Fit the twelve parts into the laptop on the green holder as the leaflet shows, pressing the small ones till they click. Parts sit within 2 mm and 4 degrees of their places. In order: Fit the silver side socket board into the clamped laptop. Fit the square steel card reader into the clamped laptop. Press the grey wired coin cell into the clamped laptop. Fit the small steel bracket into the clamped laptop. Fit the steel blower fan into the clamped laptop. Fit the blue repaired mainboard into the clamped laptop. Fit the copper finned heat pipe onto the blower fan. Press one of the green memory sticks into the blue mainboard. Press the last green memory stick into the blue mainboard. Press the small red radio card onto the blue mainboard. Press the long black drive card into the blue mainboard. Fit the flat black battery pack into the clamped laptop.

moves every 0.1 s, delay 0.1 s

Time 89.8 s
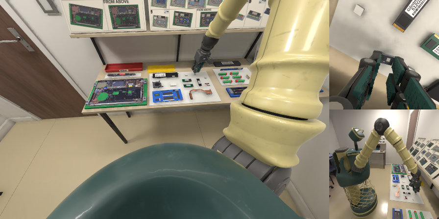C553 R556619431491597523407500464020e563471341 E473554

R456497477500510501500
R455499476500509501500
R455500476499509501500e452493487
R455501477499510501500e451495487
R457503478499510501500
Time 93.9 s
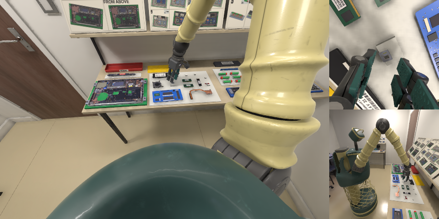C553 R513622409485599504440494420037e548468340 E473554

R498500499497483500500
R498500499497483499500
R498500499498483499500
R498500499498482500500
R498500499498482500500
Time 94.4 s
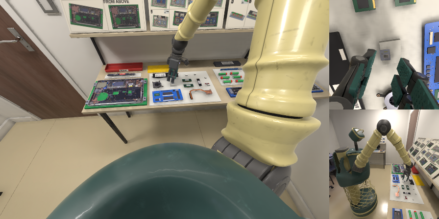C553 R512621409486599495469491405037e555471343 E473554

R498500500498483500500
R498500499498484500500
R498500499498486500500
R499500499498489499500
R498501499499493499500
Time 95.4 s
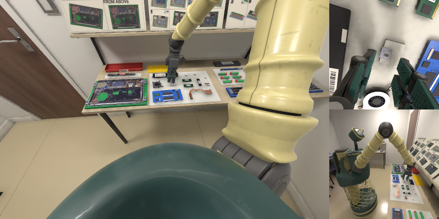C553 R511622408491599485508486401037e560476348 E473554

R499501500500500497500
R499502500500499496500
R499502499501499495500
R500503499501500494500
R499504499500500494500
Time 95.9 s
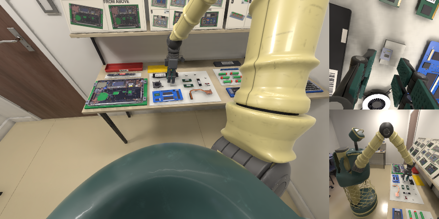C553 R511623408495599485508486401037e554476348 E473554

R498506499500499496500
R499507500500499497500
R500507500
R500507500
R500505500
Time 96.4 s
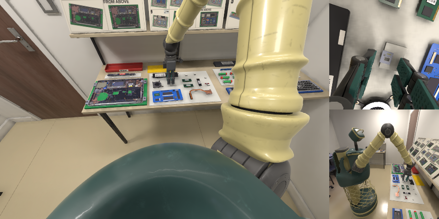C553 R510626408504599486508485401037e546476350 E473554

R500503500
hold
hold
hold
R499498500
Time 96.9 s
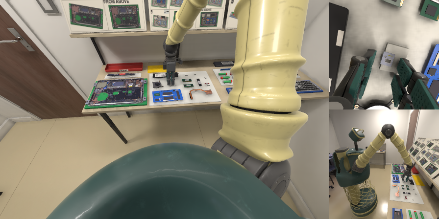C553 R510628408504599486508486401037e546477350 E473554

R499496500
hold
hold
hold
hold
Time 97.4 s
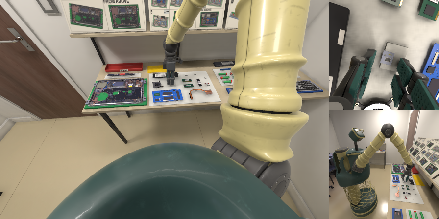C553 R510627408504599486508486401037e546477350 E473554

hold
R500501499
R500502499
R500502499
hold
hold
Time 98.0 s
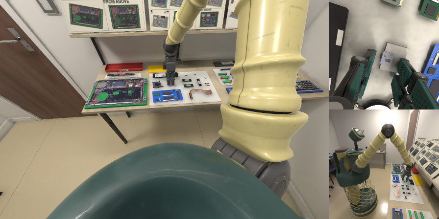C553 R510628408504599486508486401037e546477350 E473554

hold
R499500500500500500472
hold
hold
R500499500
hold
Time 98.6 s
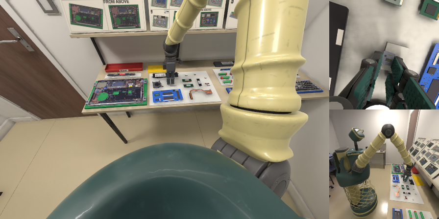C553 R510628408504599486508485401017e546477350 E473554

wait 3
R500496500
R499492500
R494487499501500500500
R486485498
R475484496502500500500e482490488
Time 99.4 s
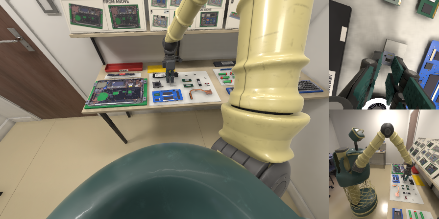C553 R508624408504599487508486401018e546475348 E473554

R465486494503500500500
R457489492503500500500
R453493491503500501500
R453495491503499501500
R453496491503499501500
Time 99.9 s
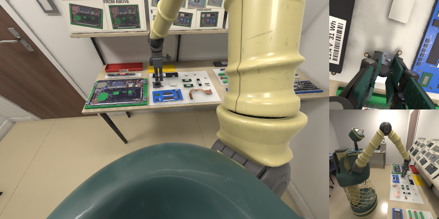C553 R488618405503600492508491401018e532471343 E473554

R452497491503500502500
R452500491503500502500
R453502492503500501500
R455504494503500501500
R462507495503499501500
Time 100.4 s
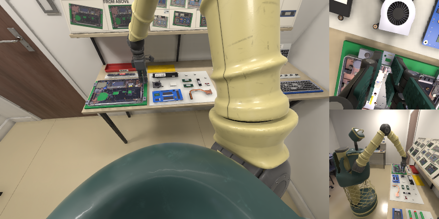C553 R462618400502600497508497400018e515472338 E473554

R472508497
R483508498501500501500
R491507498501500501500
R496504499
hold
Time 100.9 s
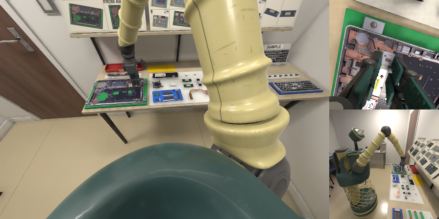C553 R451622399501600500509500400018e505475338 E473554

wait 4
R501500500
hold
hold
hold
R500503500500500501500
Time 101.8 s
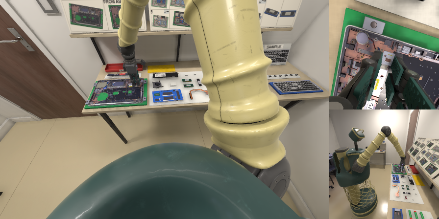C553 R451622399501600500509500400018e505475338 E473554

R501507500500500503500
R501509500
R501507500
R500505499
R500503499
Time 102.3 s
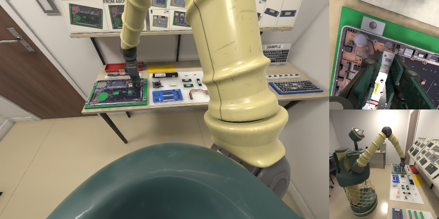C553 R451625399498600500509500400018e506477340 E473554

hold
hold
hold
R500500500500500500514
R500500500500500500506
hold
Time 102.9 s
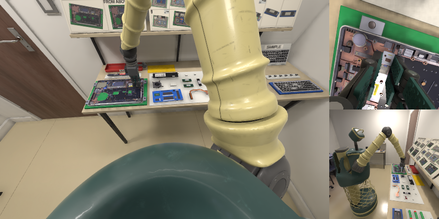C553 R451626399498600500509500400018e506477341 E473554

hold
hold
hold
R500499500
R500497500
R500496500
